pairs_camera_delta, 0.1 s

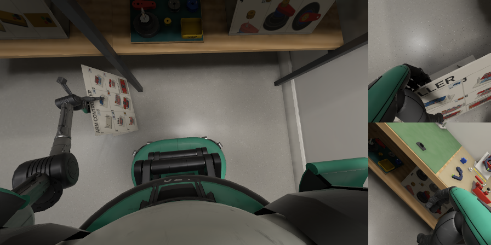R 435 -152 124, -5 9 99, -27 -96 7, 51, tips 15 14 124, 24 80 125, 7 80 125, -10 40 66, -21 39 59. L -514 -131 734, 36 -30 89, 86 -26 -44, 58, tips 15 -10 124, 21 -83 125, 4 -83 126, -12 -83 121, -28 -86 109. Base. Head -6 56. Camera 961, 5 -9 -99

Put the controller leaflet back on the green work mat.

R: position x=+0 y=+0 z=+0 thumb thumb_x=+0 thumb_y=+0 thumb_z=+0 index index_x=+0 index_y=+1 index_z=+0 middle middle_x=+0 middle_y=+0 middle_z=+0 ring ring_x=+0 ring_y=+0 ring_z=-1 little little_x=-1 little_y=+0 little_z=-1 | L: position x=+1 y=+0 z=+3 grip=-10 thumb thumb_x=+0 thumb_y=-5 thumb_z=+0 index index_x=+0 index_y=+4 index_z=+0 middle middle_x=+0 middle_y=+4 middle_z=+0 ring ring_x=+0 ring_y=+4 ring_z=+0 little little_x=+0 little_y=+4 little_z=+0 | base forward=+0 left=+0 turn_left=+0.0
